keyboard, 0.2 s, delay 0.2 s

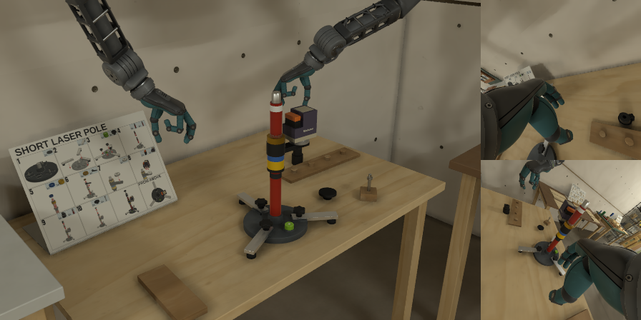R -187 511 1238, 0 100 0, 100 0 1, 57, tips 15 11 124, 24 82 125, 7 83 125, -10 40 66. L 154 529 1550, 0 100 0, 97 0 -22, 56, tips 15 -11 124, 24 -82 126, 7 -83 125, -10 -41 66. Base. Camera 805, -1 42 91, 100 2 0

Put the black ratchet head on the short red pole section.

L> d6 f32 w29
